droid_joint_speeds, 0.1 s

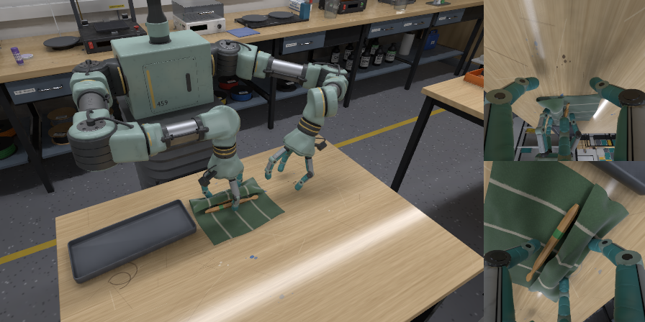R joints 92 11 -93 103 -123 105 60, 432 26 17, 1 0 -100, -100 2 -1, 84, tips 0 -50 147, 43 25 147, -43 25 147. L joints 75 54 -69 110 -110 97 53, 462 194 44, -1 -42 -91, 88 43 -21, 89, tips 0 53 147, 45 -26 147, -46 -26 147. Torso joints 287. Base. Camera 1013 -231 628, -70 37 -61, 47 88 0

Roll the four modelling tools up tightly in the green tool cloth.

[0.00, 0.00, 0.00, 0.04, -0.01, 0.01, 0.04, 0.41, 0.000, 0.000, 0.000, 0.000, 0.000, 0.000, 0.000, 0.000, 0.000, 0.00, 0.00, 0.00, 0.00, 0.00, 0.00, 0.00, 0.37, 0.000, 0.000, 0.000, 0.000, 0.000, 0.000, 0.000, 0.000, 0.000, 0.000, 0.000, 0.000, 0.00]
